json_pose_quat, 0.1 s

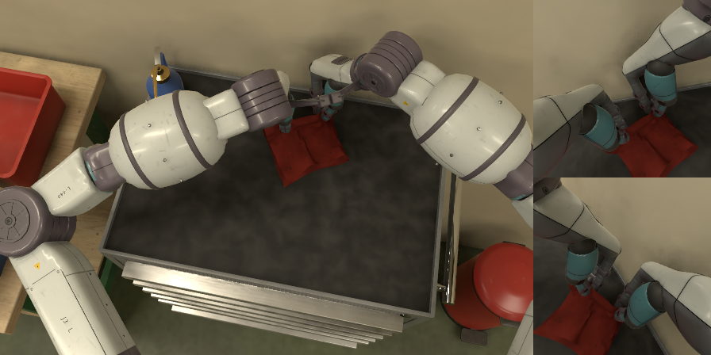R 814 93 76, -21 2 -98, 77 62 -16, 0, tips 22 45 154, 30 63 155, 5 63 153. L 769 169 75, -11 -20 -97, -93 -32 17, 0, tips 21 -46 153, 29 -64 155, 6 -63 153. Camera 271 101 1030, 36 8 -93, 20 -98 -1
{"right": {"position": [0.814, 0.093, 0.076], "rotation": [0.099, -0.433, -0.895, 0.039], "gripper": 0.000, "thumb": [0.022, 0.045, 0.154], "index": [0.030, 0.063, 0.155], "middle": [0.005, 0.063, 0.153]}, "left": {"position": [0.769, 0.169, 0.075], "rotation": [0.112, 0.814, -0.570, 0.013], "gripper": 0.000, "thumb": [0.021, -0.046, 0.153], "index": [0.029, -0.064, 0.155], "middle": [0.006, -0.063, 0.153]}}

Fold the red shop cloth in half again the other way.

{"right": {"position": [0.797, 0.082, 0.098], "rotation": [0.107, -0.433, -0.894, 0.045], "thumb": [0.026, 0.084, 0.136], "index": [0.028, 0.037, 0.142], "middle": [0.007, 0.054, 0.148]}, "left": {"position": [0.752, 0.158, 0.096], "rotation": [0.120, 0.813, -0.570, 0.015], "thumb": [0.026, -0.083, 0.137], "index": [0.029, -0.037, 0.142], "middle": [0.007, -0.053, 0.148]}}
